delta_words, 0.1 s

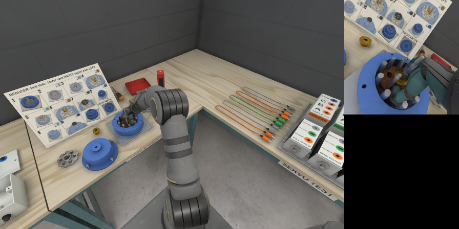R -248 626 569, -20 97 -16, -62 0 78, 29, tips 13 10 91, 13 68 92, 5 37 62. Base. Camera 669, 0 71 70, 100 0 0

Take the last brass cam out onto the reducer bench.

R left 1 near 1 tipaway 0 close 8t501506500i501495500m500500500 B500500500
